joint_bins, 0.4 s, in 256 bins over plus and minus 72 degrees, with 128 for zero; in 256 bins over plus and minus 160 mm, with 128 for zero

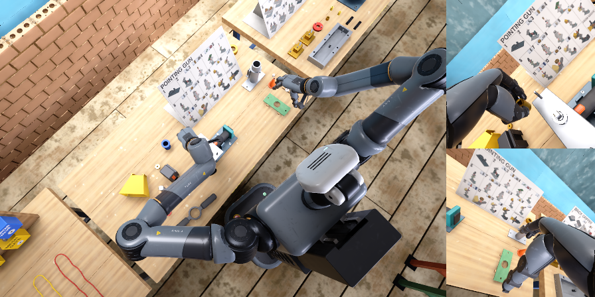R joints 3 146 -44 144 -18 -11 145, 392 -319 257, 0 0 -100, 100 0 0, 96, tips 17 -13 122, 29 106 123, 6 107 125, -18 107 121. L joints 68 69 -93 133 28 -67 95, 502 108 202, 1 1 -100, -100 5 -1, 13, tips 17 -31 124, 25 -61 125, 6 -61 125, -14 -43 57. Torso joints 690. Base. Camera 136 242 1302, 22 -19 -96, -64 -77 0

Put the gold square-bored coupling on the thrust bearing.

128 128 128 128 128 128 128 255 128 128 128 128 128 128 128 128 128 128 128 128 131 114 133 137 136 98 149 0 128 128 128 128 128 128 128 128 128 128 128 128 128 128 128 128
